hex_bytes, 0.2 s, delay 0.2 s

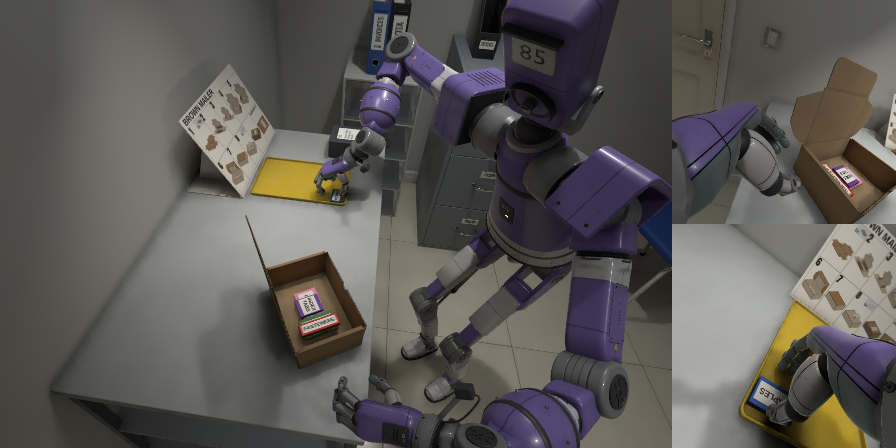R 19 777 920, 0 100 0, -99 1 15, 48, tips 14 14 124, 23 77 125, 6 77 125, -10 40 66. L 71 664 256, -26 59 77, 96 14 22, 40, tips 15 -19 125, 22 -75 125, 4 -74 125, -13 -75 122. Base. Camera 805, 3 71 70, 100 -4 0

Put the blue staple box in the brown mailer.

80278D7EC800800800943800800800800800800800800800800800800800800800800800800940800800800800800800800800800800800800800800800
